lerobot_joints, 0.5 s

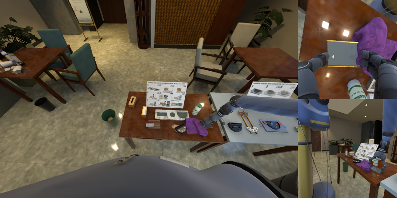R joints 75 66 -121 92 -45 4 7, 570 -547 800, -7 19 -98, -30 93 20, 93, tips 0 -66 176, 15 49 178, -15 51 177. Torso joints 935. Base. Camera 129 -4 1742, 60 5 -80, 8 -100 -1
{"j1.pos": 75.1, "j2.pos": 66.1, "j3.pos": -120.8, "j4.pos": 92.4, "j5.pos": -44.6, "j6.pos": 3.5, "j7.pos": 7.2, "grip.pos": 61, "thumb_x.pos": 0.0, "thumb_y.pos": -65.5, "thumb_z.pos": 176.5, "index_x.pos": 15.2, "index_y.pos": 48.9, "index_z.pos": 177.8, "middle_x.pos": -15.2, "middle_y.pos": 50.8, "middle_z.pos": 177.4, "t1.pos": 935.1, "forward.pos": 0.0, "left.pos": 0.0, "turn_left.pos": 0.0}

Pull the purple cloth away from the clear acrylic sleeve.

{"j1.pos": 74.9, "j2.pos": 66.0, "j3.pos": -120.8, "j4.pos": 92.6, "j5.pos": -44.4, "j6.pos": 3.1, "j7.pos": 7.4, "grip.pos": 20, "thumb_x.pos": 0.0, "thumb_y.pos": -26.6, "thumb_z.pos": 172.2, "index_x.pos": 15.2, "index_y.pos": 23.5, "index_z.pos": 173.9, "middle_x.pos": -15.2, "middle_y.pos": 24.7, "middle_z.pos": 174.1, "t1.pos": 934.8, "forward.pos": 0.0, "left.pos": 0.0, "turn_left.pos": 0.0}
